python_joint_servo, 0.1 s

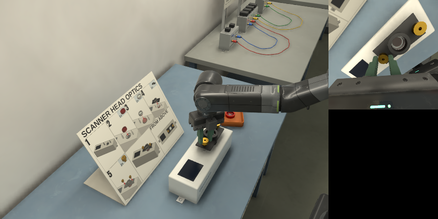R joints -21 29 69 0 82 53, 564 129 942, -1 0 -100, -52 -86 0, 26. Torso joints 291. Base. Camera 196 796 1666, 50 -61 -62, -79 -62 -3
arm.servo_j([-0.375, 0.514, 1.209, 0.002, 1.423, 0.916])
arm.gripper.move(0.026)
torso.move(0.291)
base.move(0.000, 0.000, 0.000)

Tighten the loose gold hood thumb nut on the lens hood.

arm.servo_j([-0.375, 0.513, 1.209, 0.001, 1.419, 1.424])
arm.gripper.move(0.000)
